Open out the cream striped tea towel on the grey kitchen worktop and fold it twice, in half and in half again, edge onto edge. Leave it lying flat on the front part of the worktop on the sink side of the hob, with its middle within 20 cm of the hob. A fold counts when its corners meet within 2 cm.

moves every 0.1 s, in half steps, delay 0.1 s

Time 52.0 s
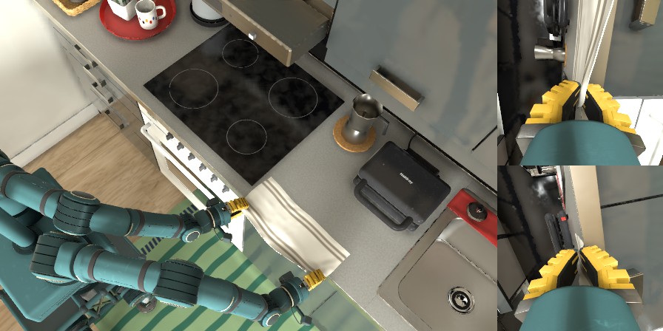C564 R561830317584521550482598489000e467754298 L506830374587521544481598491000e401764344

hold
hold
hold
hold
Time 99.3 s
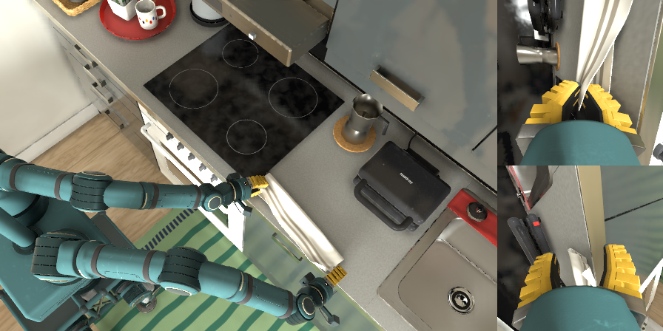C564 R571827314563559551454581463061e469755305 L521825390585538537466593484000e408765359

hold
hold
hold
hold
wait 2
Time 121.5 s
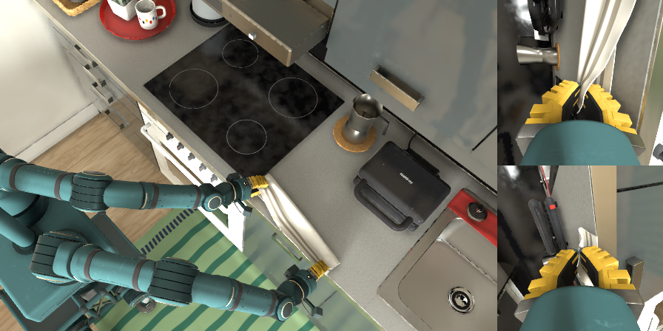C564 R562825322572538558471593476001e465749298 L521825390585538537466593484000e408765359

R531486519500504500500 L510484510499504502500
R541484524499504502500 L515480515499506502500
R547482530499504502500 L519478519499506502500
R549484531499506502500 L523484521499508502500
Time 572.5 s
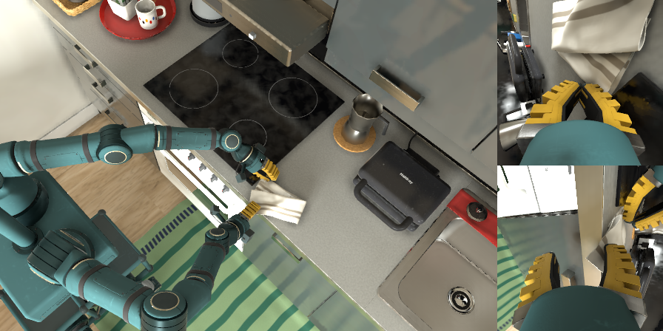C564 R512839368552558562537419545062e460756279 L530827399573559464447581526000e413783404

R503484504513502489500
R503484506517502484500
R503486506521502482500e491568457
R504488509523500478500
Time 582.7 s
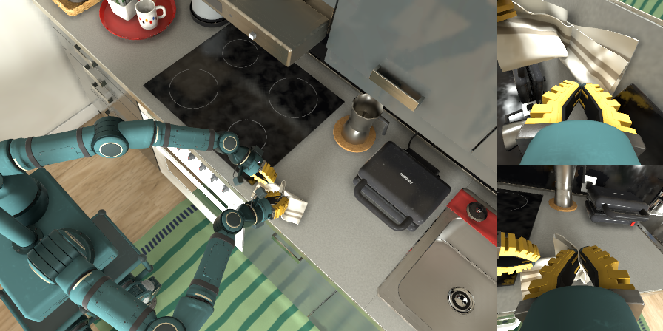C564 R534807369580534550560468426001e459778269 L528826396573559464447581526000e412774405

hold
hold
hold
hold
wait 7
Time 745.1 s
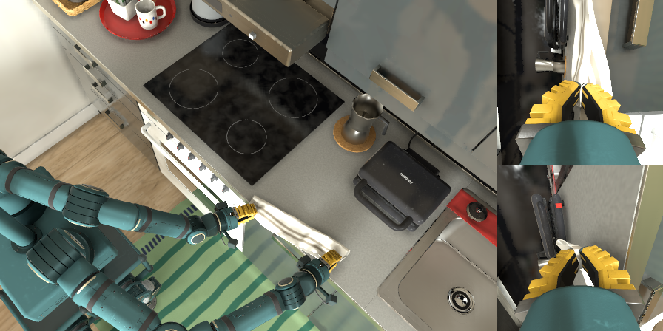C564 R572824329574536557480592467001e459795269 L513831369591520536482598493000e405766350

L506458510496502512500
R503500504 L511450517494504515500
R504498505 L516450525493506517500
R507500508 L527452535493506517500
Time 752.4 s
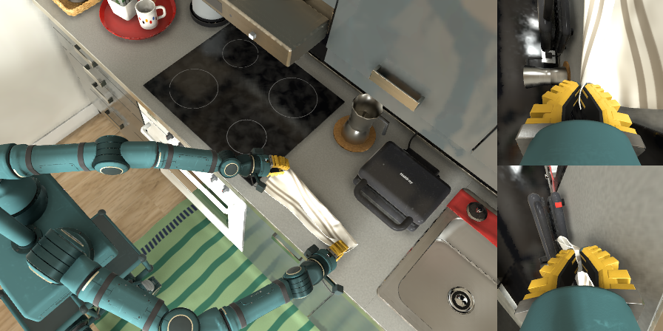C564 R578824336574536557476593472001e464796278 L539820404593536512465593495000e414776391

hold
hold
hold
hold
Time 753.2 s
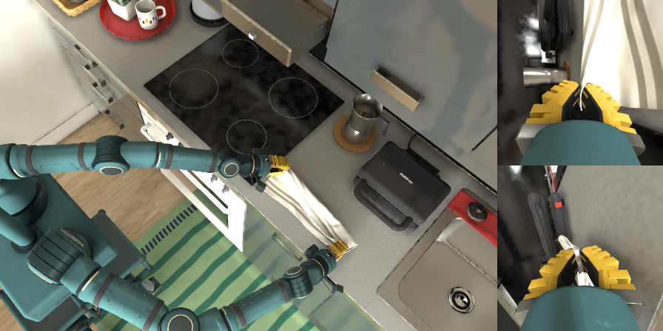C564 R578824336574536557476593472001e464796278 L539820404593536512465593495000e414776391

hold
hold
hold
hold
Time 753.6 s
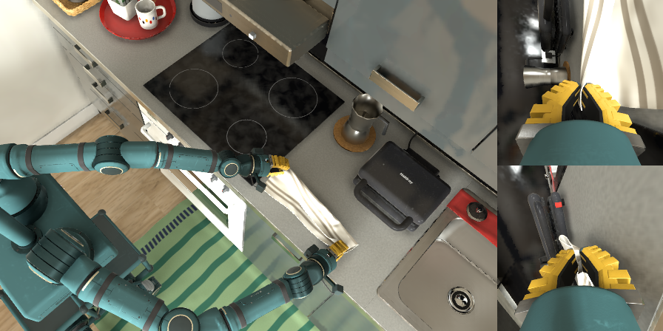C564 R578824336574536557476593472001e464796278 L539820404593536512465593495000e414776391

hold
hold
hold
hold
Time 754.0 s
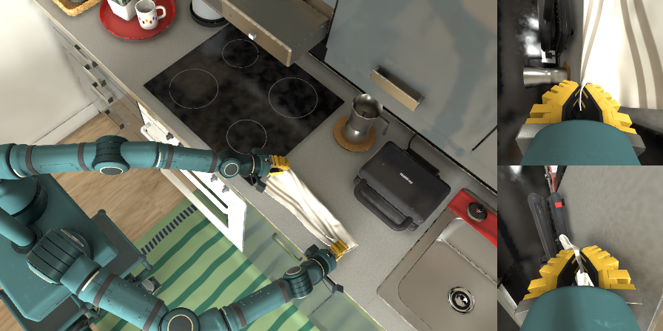C564 R578824336574536557476593472001e464796278 L539820404593536512465593495000e414776391

hold
hold
hold
hold
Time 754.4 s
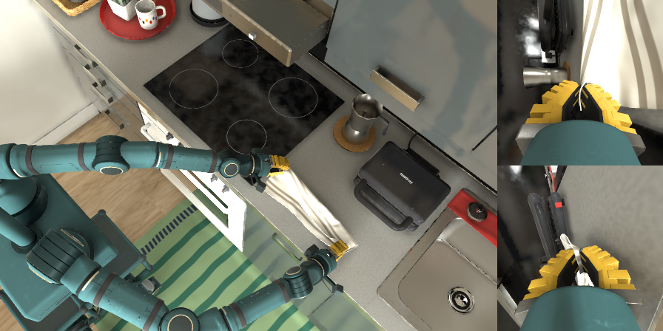C564 R578824336574536557476593472001e464796278 L539820404593536512465593495000e414776391

hold
hold
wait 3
L495502497
L490502490502498501500
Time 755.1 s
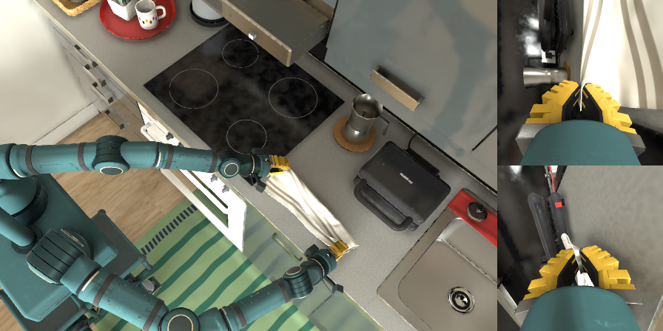C564 R578824336574536557476593472001e464796278 L539820404593536512465593495000e414776391

L483500482501496503500
L477498472
L470502470499496502500
L469504470499496502500
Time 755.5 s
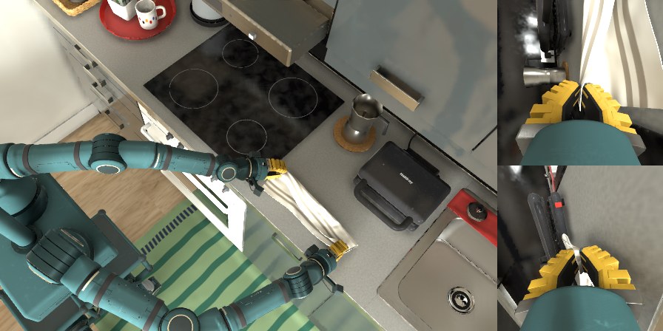C564 R578824336574536557476593473001e464796278 L536820400592537514464593495000e413770390

L470508470499496502500
L475510475500496500500
L476514478500496500500
L477512479500494500500
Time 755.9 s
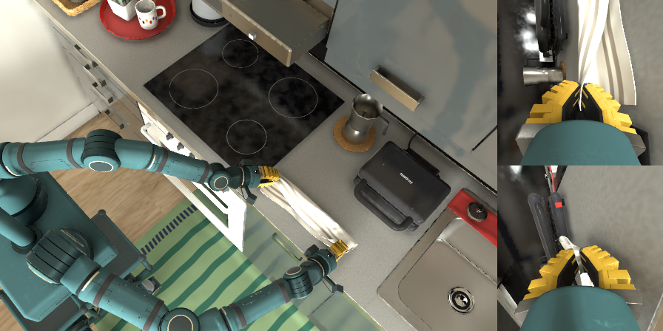C564 R578824336574536557476593473001e464796278 L530821394591537517464593493000e412762387

L479512480
L481512481502496501500e496490473
L485512485
L491506488500498500500
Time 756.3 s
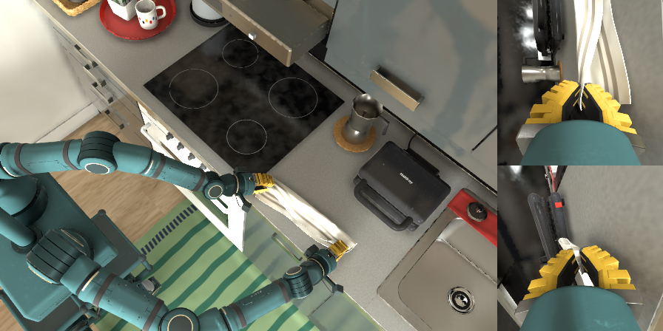C564 R578824336574536557476593472001e464796278 L526824390591537519464593492000e411759383

hold
L498500499
hold
hold
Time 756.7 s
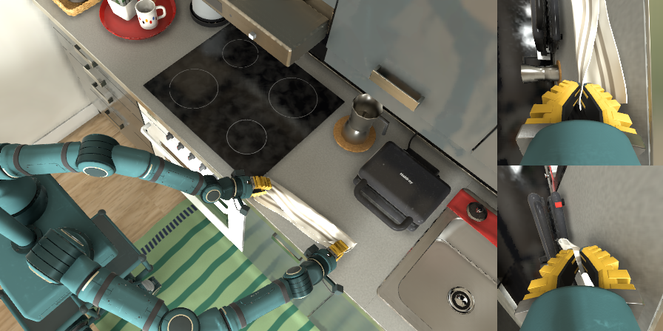C564 R578824336574536557476593472001e464796278 L524825388591537520464593492000e411758382

hold
hold
hold
hold
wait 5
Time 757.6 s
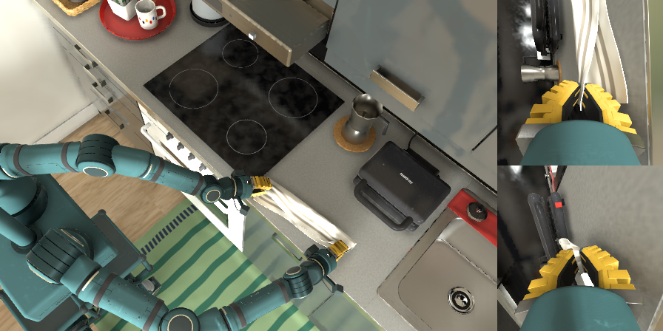C564 R578824336574536557476593472001e464796278 L524825388591537520464593492000e411758382

hold
hold
hold
hold
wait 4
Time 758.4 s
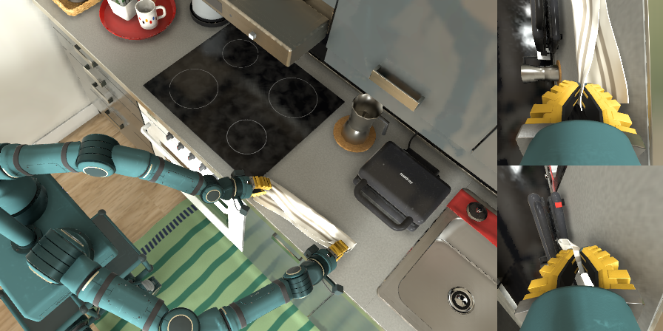C564 R578824336574536557476593472001e464796278 L524825388591537520464593492000e411758382

hold
hold
hold
hold
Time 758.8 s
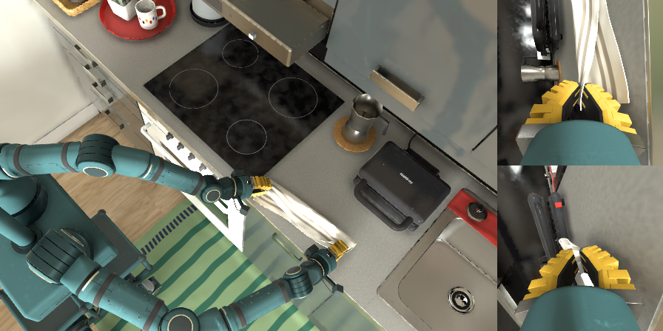C564 R578824336574536557476593472001e464796278 L524825388591537520464593492000e411758382

hold
hold
hold
hold
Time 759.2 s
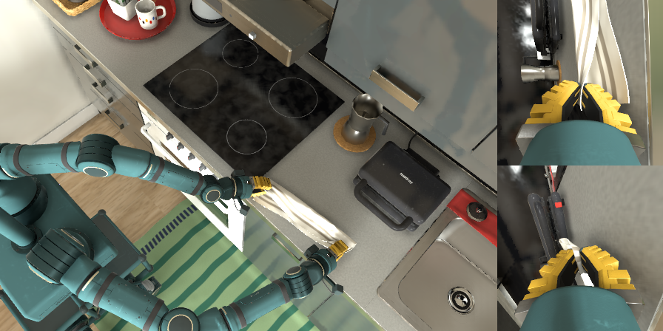C564 R578824336574536557476593472001e464796278 L524825388591537520464593492000e411758382

hold
hold
hold
hold
hold
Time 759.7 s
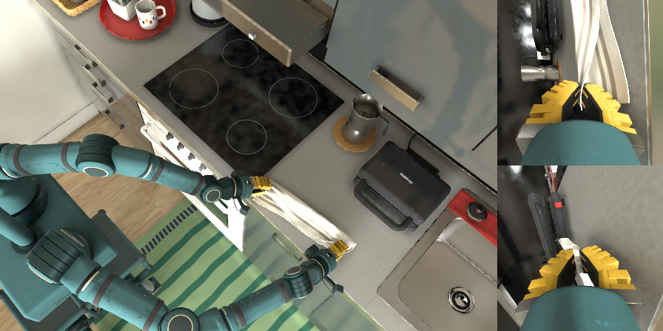C564 R578824336574536557476593472001e464796278 L524825388591537520464593492000e411758382

hold
hold
hold
hold
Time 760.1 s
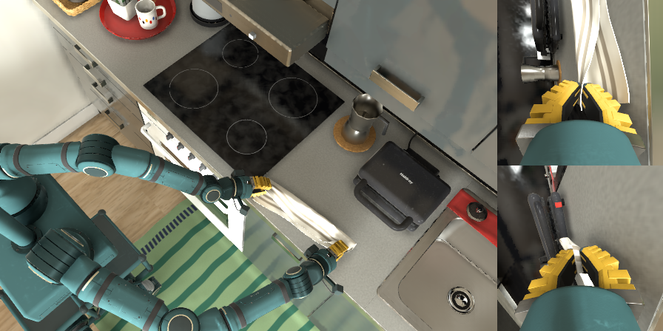C564 R578824336574536557476593472001e464796278 L524825388591537520464593492000e411758382

hold
hold
hold
hold
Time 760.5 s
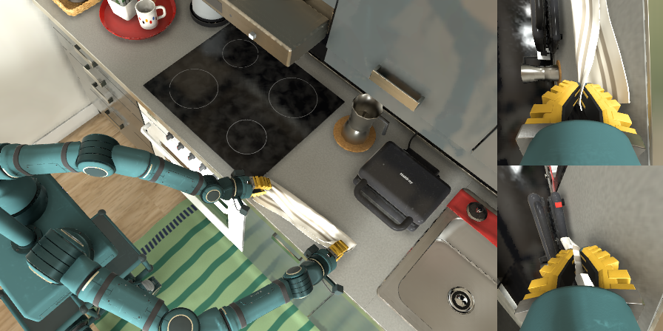C564 R578824336574536557476593472001e464796278 L524825388591537520464593492000e411758382

hold
hold
hold
hold
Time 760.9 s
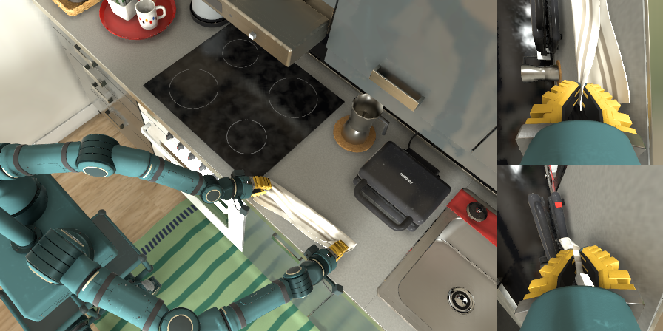C564 R578824336574536557476593472001e464796278 L524825388591537520464593492000e411758382

hold
hold
hold
hold
hold
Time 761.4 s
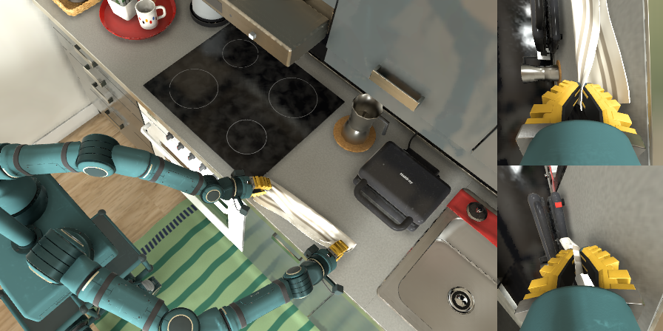C564 R578824336574536557476593472001e464796278 L524825388591537520464593492000e411758382

hold
hold
hold
hold
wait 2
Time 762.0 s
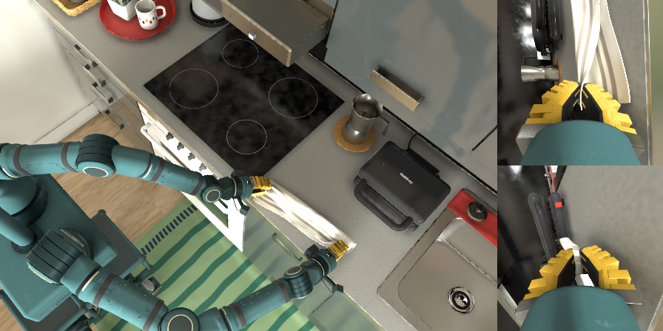C564 R578824336574536557476593472001e464796278 L524825388591537520464593492000e411758382

hold
hold
hold
hold
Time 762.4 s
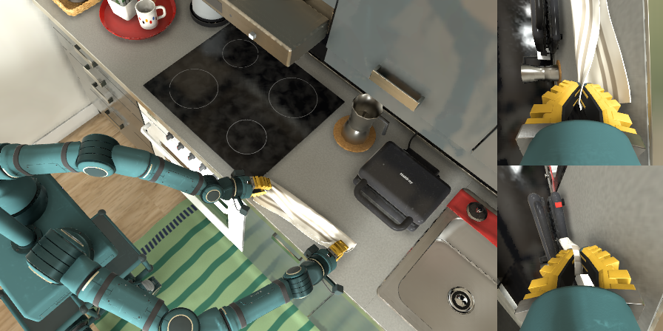C564 R578824336574536557476593472001e464796278 L524825388591537520464593492000e411758382

hold
hold
hold
hold
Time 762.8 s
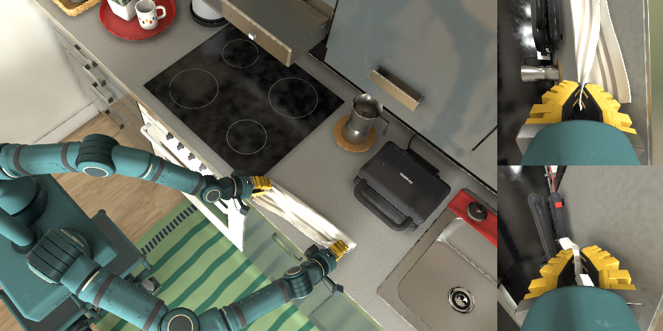C564 R578824336574536557476593472001e464796278 L524825388591537520464593492000e411758382

hold
hold
hold
hold
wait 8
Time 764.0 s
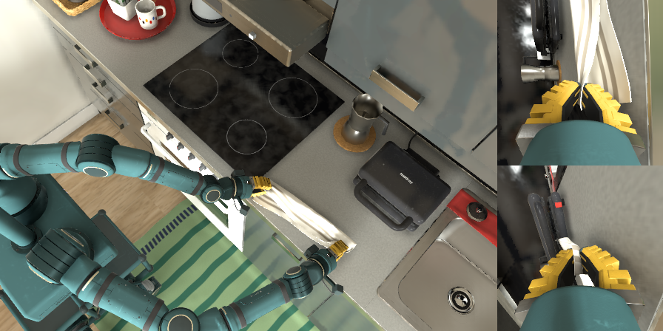C564 R578824336574536557476593472001e464796278 L524825388591537520464593492000e411758382

hold
hold
hold
hold
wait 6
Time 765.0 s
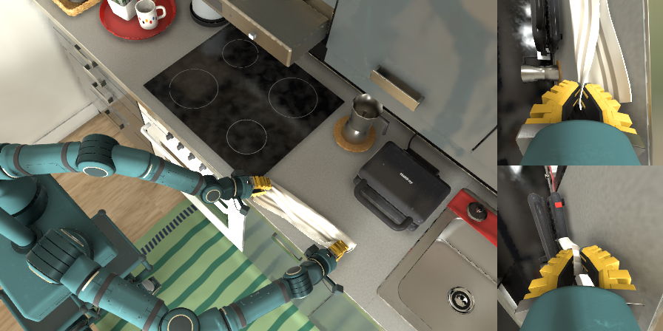C564 R578824336574536557476593472001e464796278 L524825388591537520464593492000e411758382

hold
hold
hold
hold
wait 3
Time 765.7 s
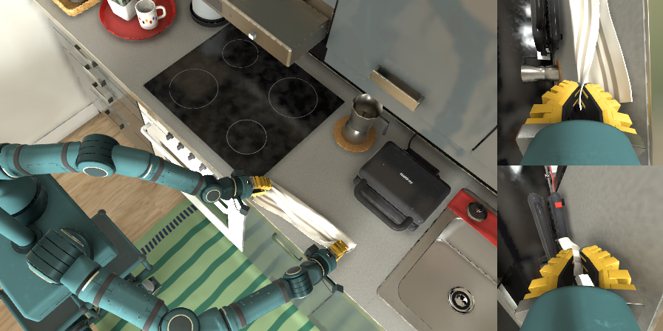C564 R578824336574536557476593472001e464796278 L524825388591537520464593492000e411758382

hold
hold
hold
hold
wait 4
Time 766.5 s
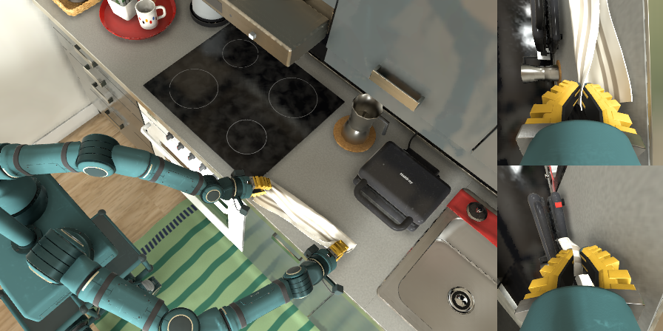C564 R578824336574536557476593472001e464796278 L524825388591537520464593492000e411758382

hold
hold
hold
hold
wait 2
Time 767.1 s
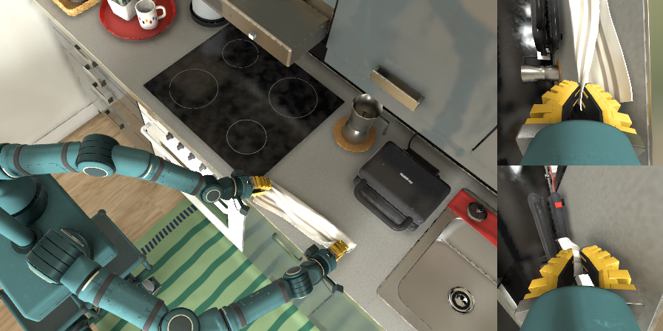C564 R578824336574536557476593472001e464796278 L524825388591537520464593492000e411758382

hold
hold
hold
hold
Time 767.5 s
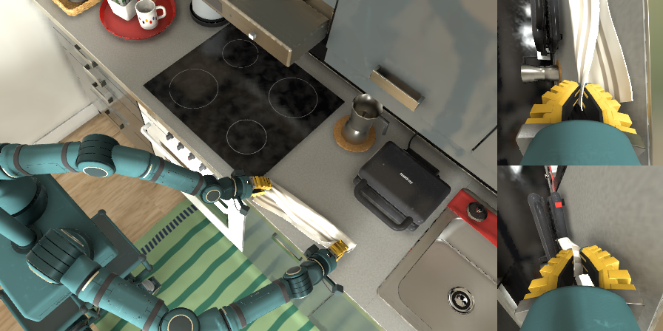C564 R578824336574536557476593472001e464796278 L524825388591537520464593492000e411758382

hold
hold
hold
R497502496501496503500 L504496505
R495502493501490503500 L510490510500502500500
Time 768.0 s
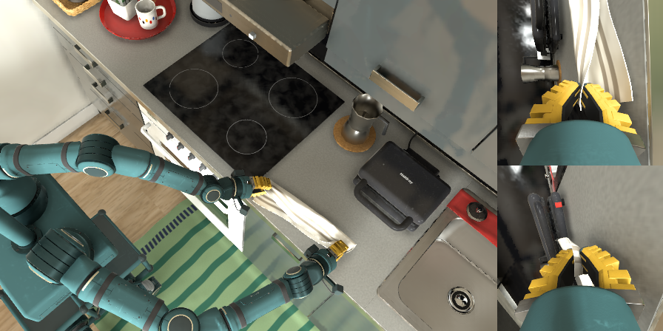C564 R578824336574536557476593472001e464796278 L524825388591537520464593492000e411758382

R489502487501482503500e494526499 L518484517500504500500
R485502485502476505500e496520503 L524480522500504500500
R483502482502474505500e500514504 L529480527500506500500
R482502483502472505500 L530486528
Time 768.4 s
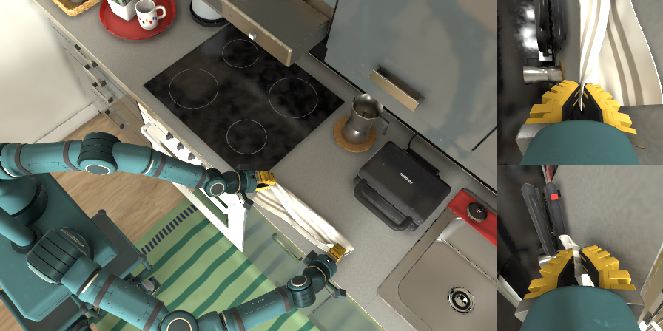C564 R576824333564538567477593470001e463800278 L528821392591537518464593493000e411760384

R483502484502472505500 L530494528500504500500
R485502485502476505500 L527498521500506500500
R489504487501482503500 L521500520
R492500494501488503500 L513498514
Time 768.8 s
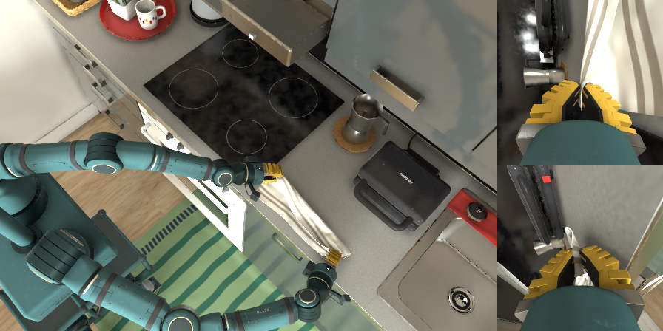C564 R573825330550539577479592467001e464802281 L534820398592537515463593494000e413766387

R496500498501492503500 L508500506500502500500
hold
hold
hold
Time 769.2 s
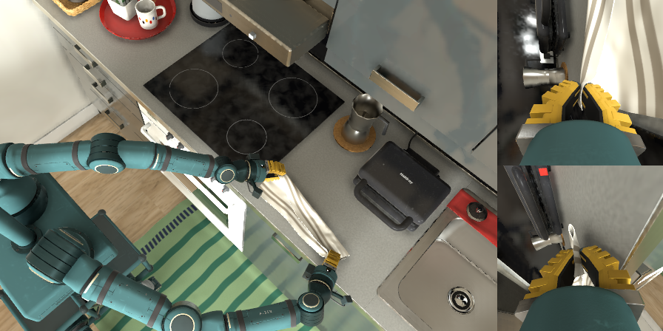C564 R572825330546539580480592466001e465802283 L536820399592537514463593495000e413769389

hold
hold
hold
hold
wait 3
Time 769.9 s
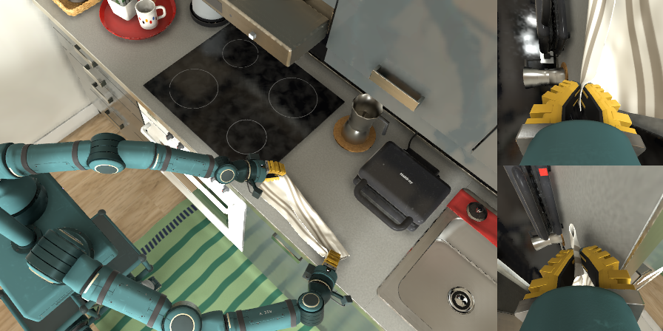C564 R572825330546539580480592466001e465802283 L536820399592537514463593495000e413769389

hold
hold
hold
hold
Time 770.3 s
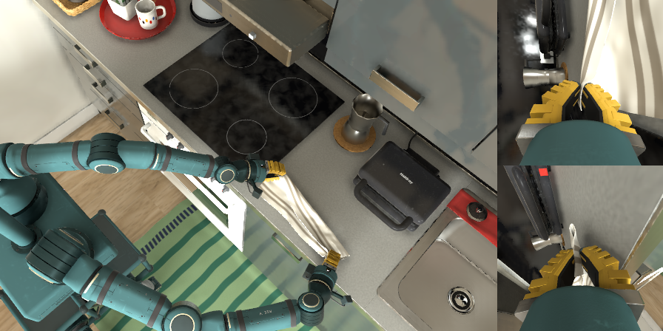C564 R572825330546539580480592466001e465802283 L536820399592537514463593495000e413769389

hold
hold
hold
hold
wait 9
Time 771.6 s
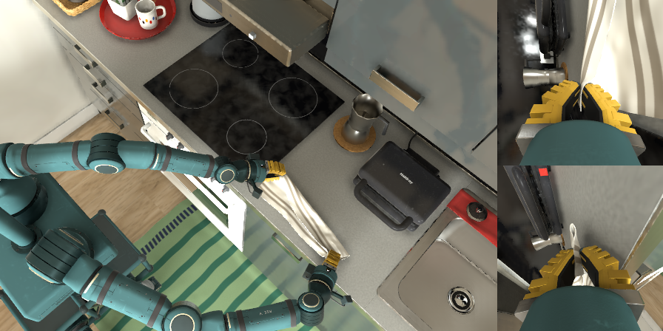C564 R572825330546539580480592466001e465802283 L536820399592537514463593495000e413769389

hold
hold
hold
hold
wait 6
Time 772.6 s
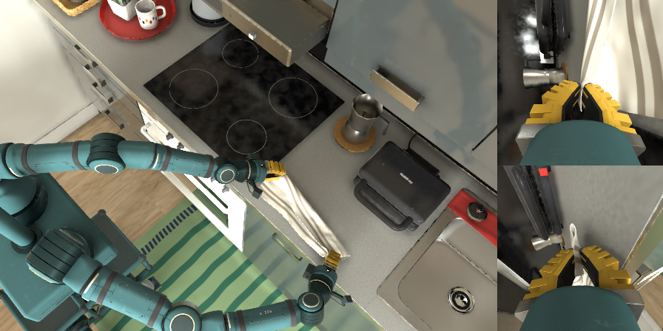C564 R572825330546539580480592466001e465802283 L536820399592537514463593495000e413769389

hold
hold
hold
hold
